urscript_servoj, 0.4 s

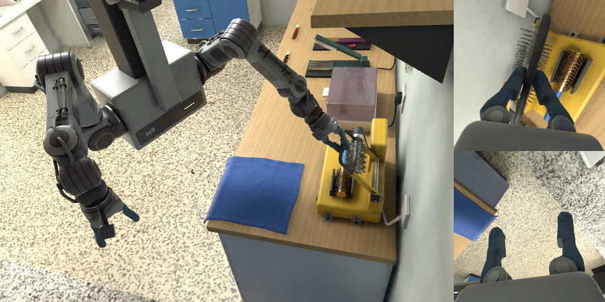R joints 163 1 -27 98 -15 -65 -12, 376 -346 428, 0 0 -100, 0 -100 0, 72. L joints 130 -10 -21 107 -13 22 -62, 517 300 256, 72 13 -68, -61 -35 -71, 7. Torso joints 580. Base. Camera 949 -380 1044, -62 39 -68, 66 73 -18
servoj([2.8433, 0.0232, -0.4644, 1.7169, -0.2669, -1.1337, -0.2090]) # right
rq_move(0) # right
servoj([2.2692, -0.1764, -0.3662, 1.8737, -0.2280, 0.3867, -1.0828]) # left
rq_move(231) # left
set_torso([0.580])
set_base([0.000, 0.000, 0.0000])

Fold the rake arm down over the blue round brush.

servoj([2.8426, 0.0229, -0.4640, 1.7199, -0.2668, -1.1296, -0.2090]) # right
servoj([2.0704, -0.1654, -0.2055, 1.9667, -0.0046, 0.7045, -1.0038]) # left
rq_move(225) # left
set_base([0.000, 0.000, 0.0001])
